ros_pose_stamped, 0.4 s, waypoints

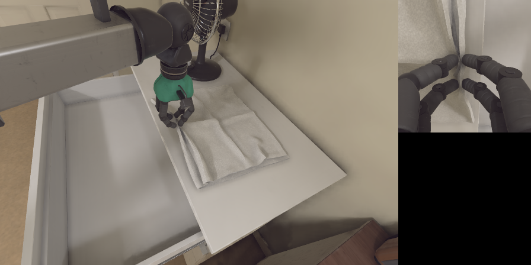R 357 -739 231, 0 0 -100, 0 100 0, 3, tips 18 -15 147, 18 5 146, -18 3 147, -18 -16 147. Camera 13 -608 602, 55 -37 -75, -43 -89 12
pose: {position: {x: 0.3574, y: -0.7391, z: 0.2311}, orientation: {x: 0.000, y: 1.000, z: 0.000, w: 0.000}}
gripper: {position: 0.0034}
thumb: {thumb_x: 0.0184, thumb_y: -0.0146, thumb_z: 0.1466}
index: {index_x: 0.0184, index_y: 0.0048, index_z: 0.1465}
middle: {middle_x: -0.0184, middle_y: 0.0026, middle_z: 0.1473}
ring: {ring_x: -0.0184, ring_y: -0.0157, ring_z: 0.1466}

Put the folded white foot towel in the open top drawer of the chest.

pose: {position: {x: 0.3568, y: -0.7239, z: 0.2308}, orientation: {x: 0.002, y: 1.000, z: 0.001, w: 0.000}}
gripper: {position: 0.0000}
thumb: {thumb_x: 0.0184, thumb_y: -0.0055, thumb_z: 0.1431}
index: {index_x: 0.0184, index_y: -0.0092, index_z: 0.1394}
middle: {middle_x: -0.0184, middle_y: -0.0128, middle_z: 0.1396}
ring: {ring_x: -0.0184, ring_y: -0.0005, ring_z: 0.1409}
